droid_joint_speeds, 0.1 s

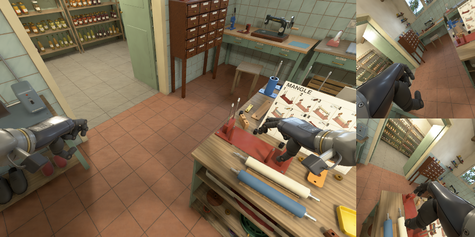R joints 80 45 -51 128 63 -88 1, 419 -278 330, 29 9 -95, 91 29 30, 74, tips 15 2 125, 24 92 125, 7 91 125, -10 40 66, -21 39 60. L joints 103 100 -87 128 88 -33 15, 417 285 336, 28 -8 -96, -91 28 -30, 20, tips 17 -23 106, 17 -72 108, 6 -43 74, -10 -40 66, -21 -39 60. Torso joints 671. Base. Head 0 43. Camera 113 -2 717, 73 0 -68, 0 -100 0

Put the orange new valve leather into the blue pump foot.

[0.01, 0.00, 0.00, 0.00, 0.01, 0.00, -0.01, 0.22, 0.000, 0.000, 0.000, 0.000, 0.000, 0.000, 0.000, 0.000, 0.000, 0.000, 0.000, 0.000, 0.000, 0.000, 0.000, 0.00, 0.00, 0.00, 0.01, 0.00, 0.00, 0.01, 0.79, 0.000, 0.000, 0.000, 0.000, 0.000, 0.000, 0.000, 0.000, 0.000, 0.000, 0.000, 0.000, 0.000, 0.000, 0.000, 0.000, -0.020, -0.064, 0.11, 0.00, 0.00]
